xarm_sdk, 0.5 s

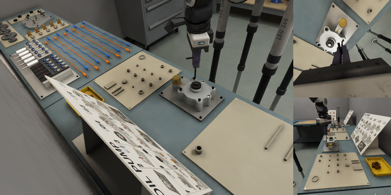R 543 118 127, 0 2 -100, -51 -86 -2, 4. Base. Camera 923 521 527, -28 -65 -71, -85 51 -13
arm.set_servo_cartesian([543.4, 118.4, 127.4, -179.0, 0.8, -30.5])
arm.set_gripper_position(34)
base.move(0.0, 0.0, 0.0)

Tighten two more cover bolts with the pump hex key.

arm.set_servo_cartesian([543.0, 117.8, 125.4, -178.4, 0.8, -37.5])
arm.set_gripper_position(0)
